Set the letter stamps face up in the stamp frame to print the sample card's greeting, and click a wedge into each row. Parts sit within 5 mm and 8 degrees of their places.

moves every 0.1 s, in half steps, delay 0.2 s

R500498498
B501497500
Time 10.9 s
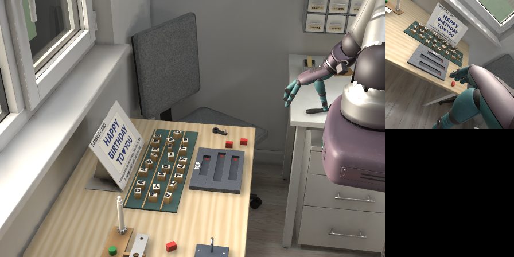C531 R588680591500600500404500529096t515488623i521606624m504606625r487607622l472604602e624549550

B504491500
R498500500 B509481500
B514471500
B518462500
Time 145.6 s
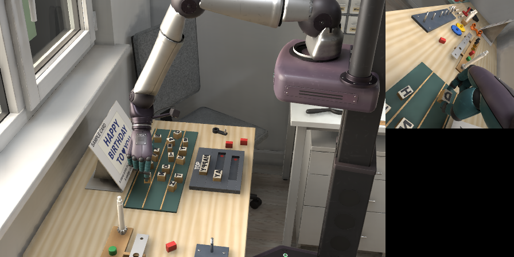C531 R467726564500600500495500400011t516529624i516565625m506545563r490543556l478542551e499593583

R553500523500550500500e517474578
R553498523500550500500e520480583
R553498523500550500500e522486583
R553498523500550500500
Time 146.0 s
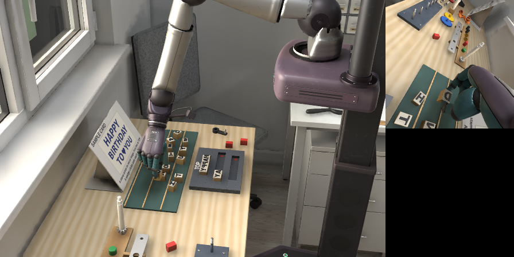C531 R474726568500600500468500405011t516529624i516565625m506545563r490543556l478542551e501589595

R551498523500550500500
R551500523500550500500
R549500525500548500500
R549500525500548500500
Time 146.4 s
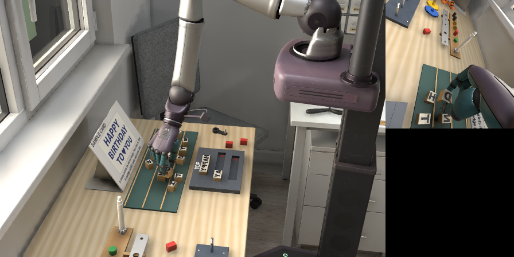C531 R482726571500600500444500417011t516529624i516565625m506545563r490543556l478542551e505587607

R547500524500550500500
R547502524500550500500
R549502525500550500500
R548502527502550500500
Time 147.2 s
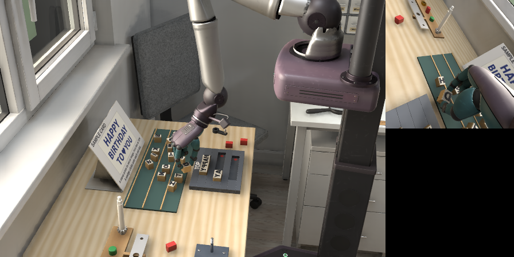C531 R496726578500600499409500458011t516529624i516565625m506545563r490543556l478542551e505589607

R549498523500550500500
R549498523502550500500
R551498523502550498500
R553498523502550498500
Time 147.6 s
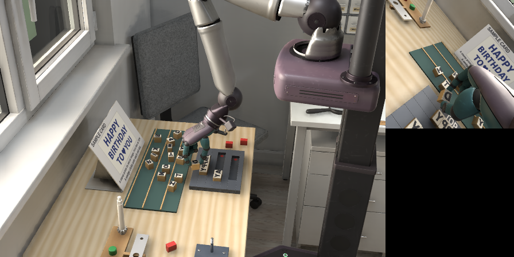C531 R504726582500600499401500484011t516529624i516565625m506545563r490543556l478542551e505593609

R560498527500544500500
R570502528500538500500
R574512531
R570522530
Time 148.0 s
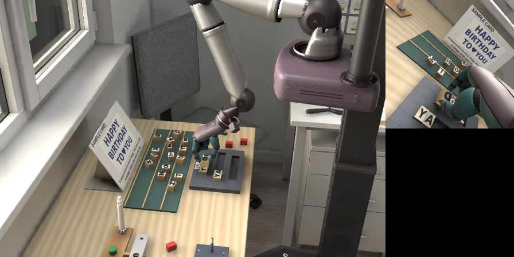C531 R512726586500600500400500509011t516529624i516565625m506545563r490543556l478542551e505598612

R551534523
R530544515500502500500
R515544509
R506536503
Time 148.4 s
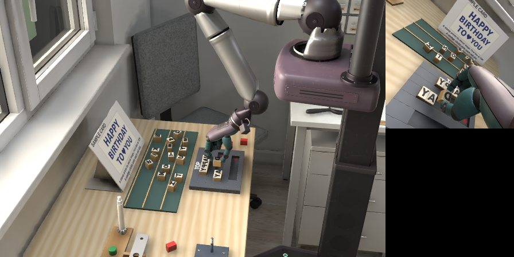C531 R521730590500600500401500514011t516529624i516565625m506545563r490543556l478542551e507607616

R504522501
hold
hold
hold
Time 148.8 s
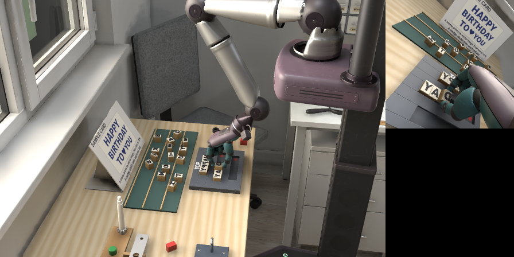C531 R522735590500600500401500515011t516529624i516565625m506545563r490543556l478542551e507612616

R502500500
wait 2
R502500500
R502502500
R502504500
R500506500
R500506500
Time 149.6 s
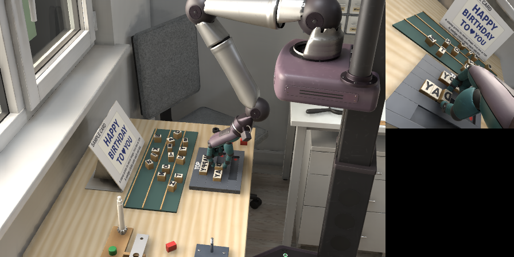C531 R522736590500600500401500515011t516529624i516565625m506545563r490543556l478542551e507612616

R500508498
R501508496
R503508496
R503506496
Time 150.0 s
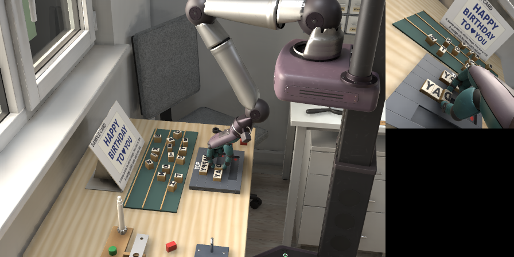C531 R522737590500600500401500515011t516529624i516565625m506545563r490543556l478542551e507614616

R502506498
hold
hold
hold
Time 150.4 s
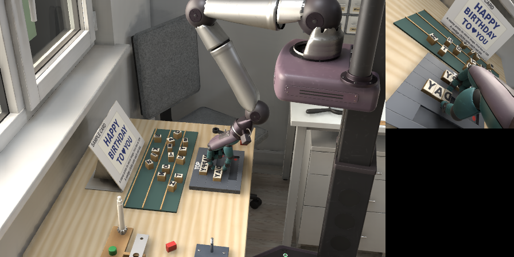C531 R522738590500600500401500515011t516529624i516565625m506545563r490543556l478542551e507615615

hold
Rt501507498i501494498
Rt499500500i500499500
Rt500498500i500502500
Rt500496500i500503500
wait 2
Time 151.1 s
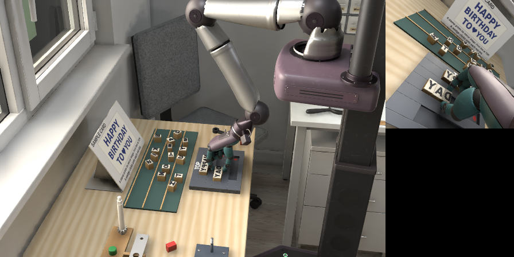C531 R522738590500600500401500515014t515527624i515567625m506545563r490543556l478542551e507615615

Rt500498500m500499505r500499502l500500502
Ri500501500m500498507r500498506l501498505
Rm500499508r500498504l501497505
Rm500500506r500498506l501498505
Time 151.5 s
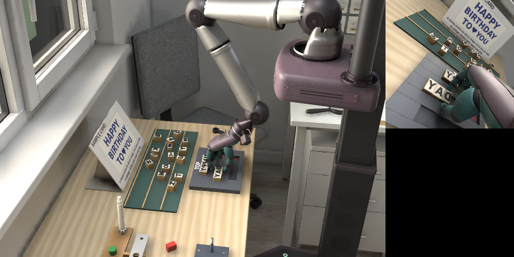C531 R522738590500600500401500515017t515525624i515569625m506544565r490543557l478542552e507615615

Rm500500505r500499505l500500503
Rm500500502r500499505l500500502
Rm500500502r500500502l500500502
Rr500500501
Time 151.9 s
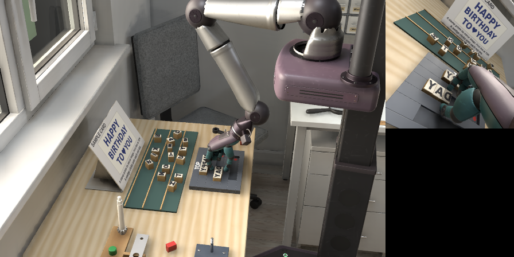C531 R522738590500600500401500515018t515524624i516570625m506543573r490540564l478540558e507615615

hold
R502494500
R502486500
R500472500
R498460500
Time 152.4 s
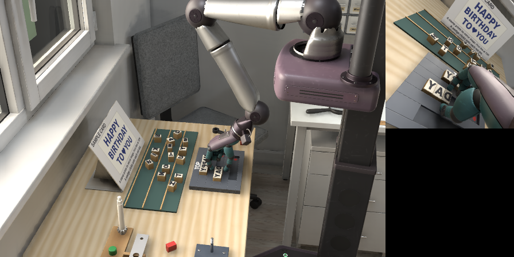C531 R522738590500600500401500515018t515524624i516570625m506543574r490540566l478540559e507614615

R490452496500494500500
R480454488500484500500
R469466482500472500500
R463480477500462500500
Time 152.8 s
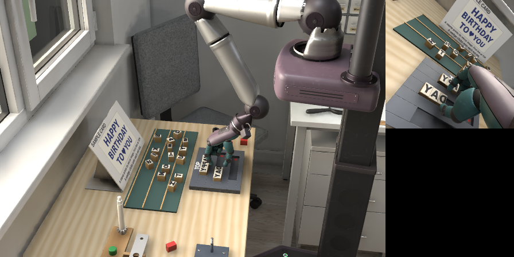C531 R520730589500600500401500510018t515524624i516570625m506543574r490540566l478540559e506607615

R460490475500454500500
R460496475500452500500
R457498476500450500500
R457498476500450500500
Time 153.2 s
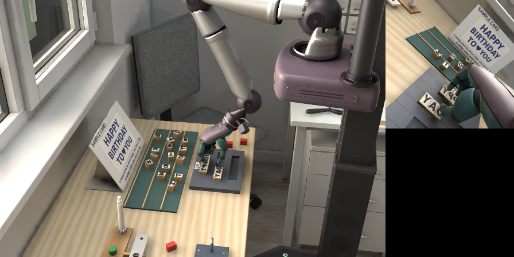C531 R513729585500600500401500486018t515524624i516570625m506543574r490540566l478540559e504600610

R457498478500450502500
R457498476500450502500
R457498476500450500500
R459498477500450500500
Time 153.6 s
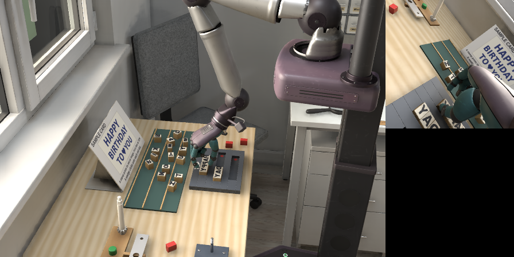C531 R506729581500600500408500460018t515524624i516570625m506543574r490540566l478540559e503595606

R459498477500450500500
R457498478500450500500
R457500476498450500500
R457498476500450500500
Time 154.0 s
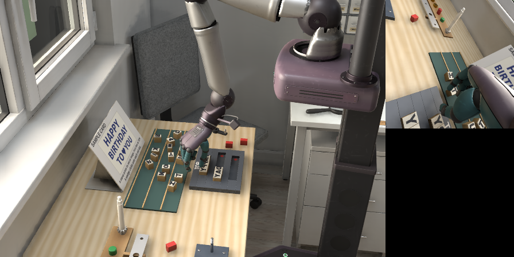C531 R499729577500600500422500437018t515524624i516570625m506543574r490540566l478540559e503591603

R457498476500450500500
R457498476500450500500
R457500478500450500500
R457500478500450500500
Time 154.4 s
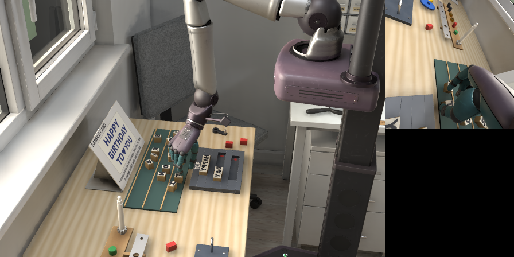C531 R493729573500600500440500420018t515524624i516570625m506543574r490540566l478540559e503590602

R459506479500458500500
R463514481500472500500
R470522485
R481526491
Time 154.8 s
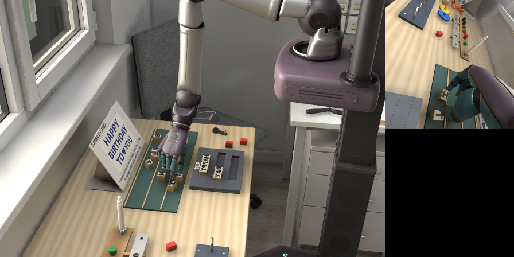C531 R486730570500600500460500408018t515524624i516570625m506543574r490540566l478540559e502591598

R491522494
hold
R500506500
hold
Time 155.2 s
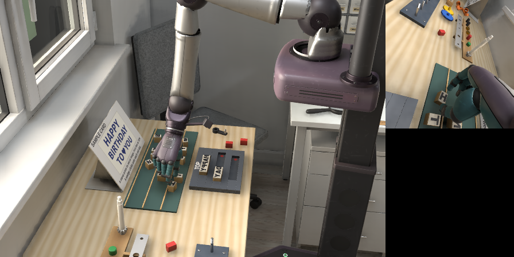C531 R483734569500600500462500407018t515524624i516570625m506543574r490540566l478540559e501594596

hold
hold
R502502498
R502504498
R502508498
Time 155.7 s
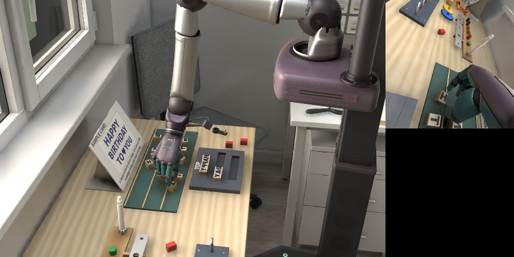C531 R483734568500600500462500407018t515524624i516570625m506543574r490540566l478540559e501595596

R502510498
R502514500
R502516500
R502516500
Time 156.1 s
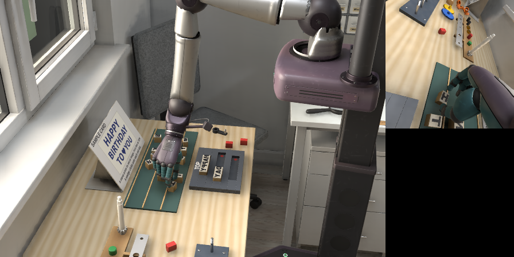C531 R484736568500600500462500407018t515524624i516570625m506543574r490540566l478540559e500597596

R502514500
hold
hold
hold
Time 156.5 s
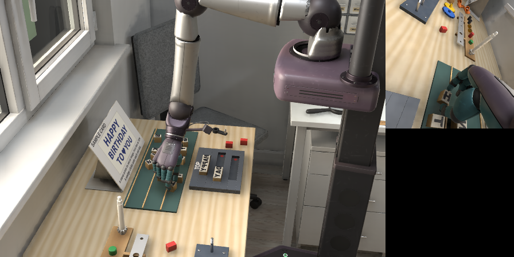C531 R484738568500600500462500407018t515524624i516570625m506543574r490540566l478540559e500599596

Rt500504500i500497500
hold
Rt500504500
Rt499504500i499497500
Ri499497500
